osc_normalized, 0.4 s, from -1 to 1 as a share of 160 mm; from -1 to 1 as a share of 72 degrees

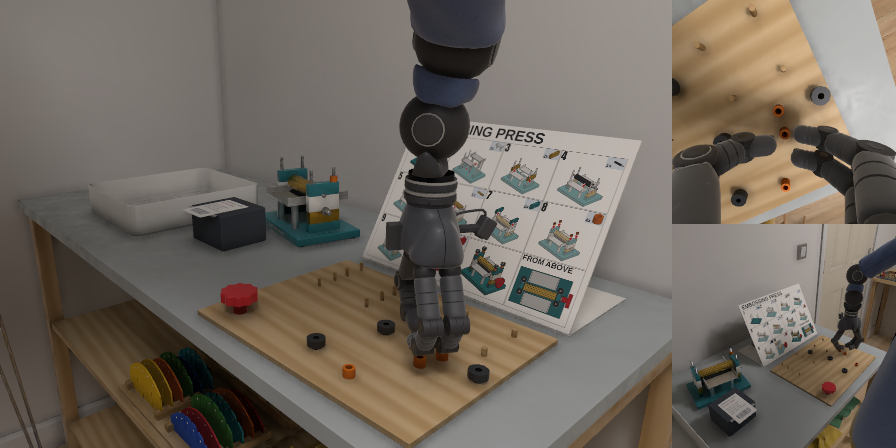R 575 -542 46, -1 0 -100, -45 -89 0, 17, tips 0 -20 158, 15 19 160, -15 19 160. Base. Camera 107 -975 389, 58 76 -29, 79 -61 0

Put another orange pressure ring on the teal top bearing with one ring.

[-0.004, 0.007, -0.152, 0.001, 0.001, 0.007, 0.77, 0.000, 0.000, 0.000, 0.000, 0.000, 0.000, 0.000, 0.000, 0.000, 0.000, 0.000, 0.000]
